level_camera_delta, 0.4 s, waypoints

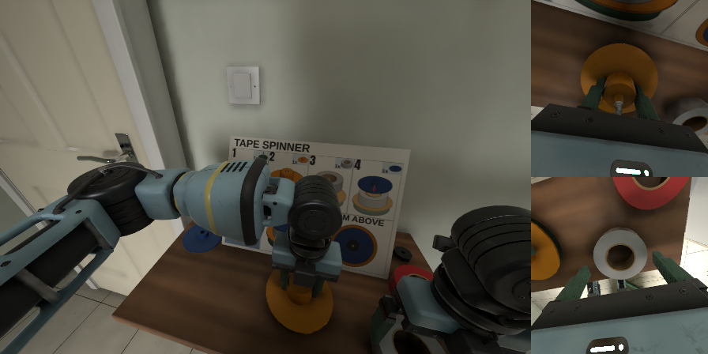R 233 352 106, 0 100 0, 97 0 -23, 110. L 70 372 202, 0 100 0, 97 0 -23, 51. Base. Head 13 30. Camera 416, 0 50 87, 100 0 0

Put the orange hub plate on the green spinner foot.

R503517502500499500500 L501500499499500499517 B500500500
